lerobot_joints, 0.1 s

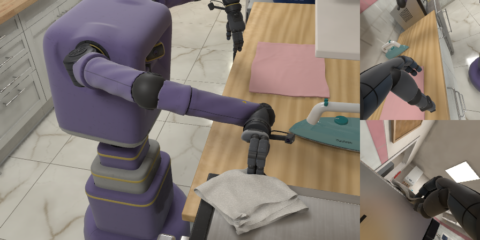R joints 109 33 -128 57 23 -110 108, 622 -556 1144, -2 -89 -46, -3 -46 89, 0, tips 17 33 104, 26 48 106, 7 48 106. L joints 83 64 -63 119 93 -75 -4, 443 242 1046, -5 9 -99, -53 84 11, 75, tips 17 5 106, 26 -86 107, 7 -86 107. Torso joints 327. Camera 656 -1144 1730, -25 76 -61, 96 27 -6
{"right_j1.pos": 109.1, "right_j2.pos": 33.2, "right_j3.pos": -127.7, "right_j4.pos": 57.2, "right_j5.pos": 23.2, "right_j6.pos": -110.0, "right_j7.pos": 107.7, "right_grip.pos": 0, "right_thumb_x.pos": 17.3, "right_thumb_y.pos": 33.5, "right_thumb_z.pos": 104.3, "right_index_x.pos": 26.3, "right_index_y.pos": 48.2, "right_index_z.pos": 105.7, "right_middle_x.pos": 7.2, "right_middle_y.pos": 48.2, "right_middle_z.pos": 105.7, "left_j1.pos": 83.2, "left_j2.pos": 63.8, "left_j3.pos": -63.3, "left_j4.pos": 118.8, "left_j5.pos": 93.4, "left_j6.pos": -74.7, "left_j7.pos": -3.8, "left_grip.pos": 91, "left_thumb_x.pos": 16.5, "left_thumb_y.pos": 5.1, "left_thumb_z.pos": 105.7, "left_index_x.pos": 26.3, "left_index_y.pos": -85.5, "left_index_z.pos": 106.8, "left_middle_x.pos": 7.2, "left_middle_y.pos": -85.5, "left_middle_z.pos": 106.8, "t1.pos": 327.4}

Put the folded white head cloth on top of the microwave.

{"right_j1.pos": 110.8, "right_j2.pos": 33.9, "right_j3.pos": -127.6, "right_j4.pos": 57.7, "right_j5.pos": 22.7, "right_j6.pos": -109.6, "right_j7.pos": 106.2, "right_grip.pos": 0, "right_thumb_x.pos": 18.3, "right_thumb_y.pos": 44.5, "right_thumb_z.pos": 100.2, "right_index_x.pos": 26.3, "right_index_y.pos": 40.6, "right_index_z.pos": 102.3, "right_middle_x.pos": 7.2, "right_middle_y.pos": 44.6, "right_middle_z.pos": 104.4, "left_j1.pos": 83.2, "left_j2.pos": 63.8, "left_j3.pos": -63.3, "left_j4.pos": 118.9, "left_j5.pos": 93.4, "left_j6.pos": -74.7, "left_j7.pos": -3.8, "left_grip.pos": 91, "left_thumb_x.pos": 16.5, "left_thumb_y.pos": 5.5, "left_thumb_z.pos": 105.6, "left_index_x.pos": 26.3, "left_index_y.pos": -85.5, "left_index_z.pos": 107.1, "left_middle_x.pos": 7.2, "left_middle_y.pos": -85.5, "left_middle_z.pos": 106.7, "t1.pos": 327.4}
